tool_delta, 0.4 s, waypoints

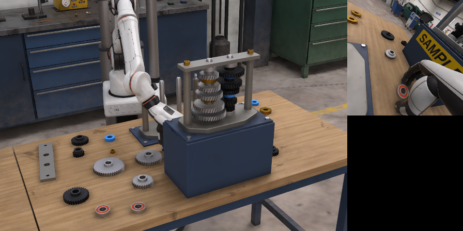R -14 854 1525, 0 100 0, 93 0 -36, 64, tips 22 23 177, 34 109 178, 9 109 178, -14 57 94, -30 55 84. Base. Camera 1676, -1 43 91, 100 2 0

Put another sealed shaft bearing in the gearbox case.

R500500500500500500461t499515500i499484500m500488500l500500500 B500500500
